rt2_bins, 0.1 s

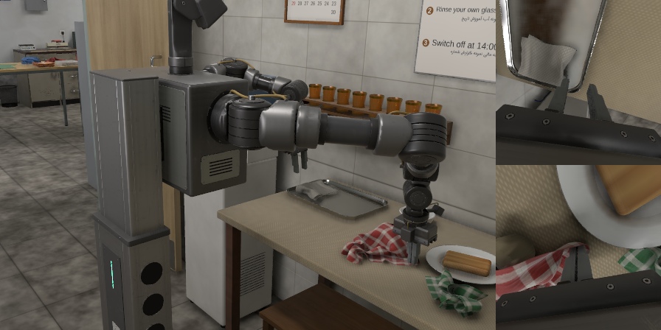R 533 -442 15, 11 0 -99, 0 -100 0, 1. L 615 95 133, 17 0 -98, -98 1 -17, 32. Base. Camera -636 -1086 689, 61 73 -31, 77 -64 2

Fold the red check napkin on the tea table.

0 125 128 133 130 127 130 255 128 128 128 128 128 128 182 128 128 128
